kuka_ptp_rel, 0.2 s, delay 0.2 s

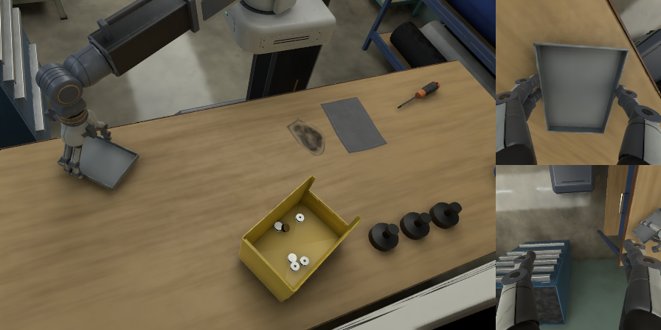R joints -24 115 156 0 -115 -66, 529 42 1224, 0 0 -100, 0 100 0, 126, tips 0 -75 146, 12 74 147, -12 74 147. L joints 25 81 184 0 -81 21, 592 421 883, 0 0 -100, -69 -72 0, 108, tips 0 64 146, 12 -62 147, -12 -62 147. Torso joints 715. Camera 479 992 1659, -28 -47 -84, -93 35 12

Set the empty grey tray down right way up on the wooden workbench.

L: PTP_REL {A1 0.08, A2 -0.27, A3 0.7, A4 0.00, A5 0.26, A6 -0.07}
L: GRIP(93.4)
